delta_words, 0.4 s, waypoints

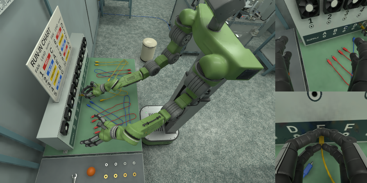R -290 871 545, -88 47 -5, -5 0 100, 0, tips 18 -4 145, 18 5 145, -18 8 146, -18 -7 146. L -157 724 234, -80 56 23, 28 0 96, 126, tips 18 74 147, 18 -74 147, -18 -74 147, -18 74 147. Base. Camera 941, 9 82 56, 99 -11 0

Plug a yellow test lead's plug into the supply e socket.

R left 2 tipaway 0t500530478i500457464m500454463r500545463 L left 2 down 1 tipaway 0t500500500m500500500r500500500 B500500500
